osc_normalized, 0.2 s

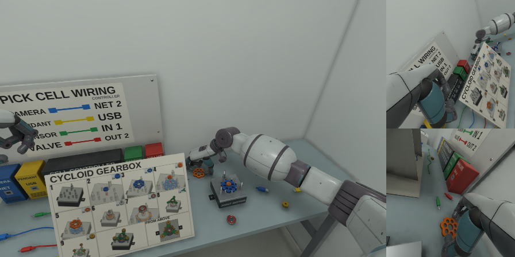R 704 -337 868, 1 0 -100, 69 73 0, 30, tips 24 23 137, 24 93 138, 9 54 87. L 643 217 1228, 0 0 -100, -65 76 0, 8, tips 24 -38 133, 26 -79 136, 9 -54 93. Base. Camera 130 -37 1551, 75 -35 -55, -42 -91 0

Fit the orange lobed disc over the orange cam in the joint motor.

[0.000, 0.000, 0.000, 0.000, 0.000, 0.000, 0.75, 0.000, 0.000, 0.000, 0.000, 0.000, 0.000, 0.000, -0.001, -0.014, 0.000, 0.000, 0.000, 0.000, 0.000, 0.000, 0.86, 0.000, 0.000, 0.000, 0.000, 0.000, 0.000, 0.000, 0.000, 0.000, 0.000, 0.000, 0.000]
